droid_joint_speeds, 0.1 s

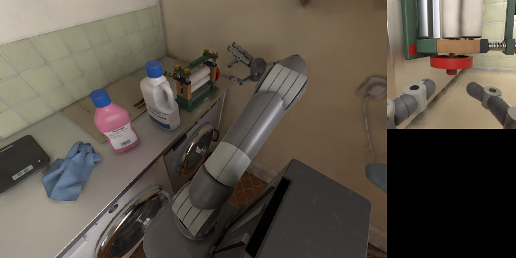R joints 94 45 11 67 29 106 -138, 346 -627 117, 92 19 -33, 34 -4 94, 41, tips 0 -33 176, 30 122 159, 0 31 178, -30 125 157. Torso joints 586. Base. Head -49 49. Camera -9 98 542, 43 -49 -76, -75 -66 0

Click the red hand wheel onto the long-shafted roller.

done
